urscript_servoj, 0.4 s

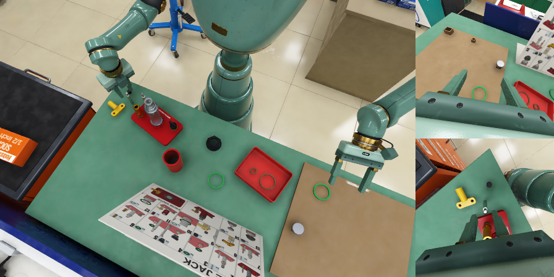R joints 21 7 -13 86 144 131 66, 441 -211 101, 0 0 -100, -98 18 0, 33. L joints 20 95 -83 107 -30 -42 -24, 312 584 164, 74 27 -62, 35 -94 0, 76. Torso joints 548. Base. Camera 660 321 853, -30 -21 -93, -58 81 1
servoj([0.3718, 0.1162, -0.2353, 1.4924, 2.5088, 2.2793, 1.1540]) # right
rq_move(179) # right
servoj([0.3524, 1.6605, -1.4441, 1.8588, -0.5211, -0.7313, -0.4211]) # left
rq_move(78) # left
set_torso([0.548])
set_base([0.000, 0.000, 0.0000])

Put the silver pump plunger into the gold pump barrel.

servoj([0.3591, 0.1166, -0.2153, 1.5036, 2.4986, 2.2844, 1.0043]) # right
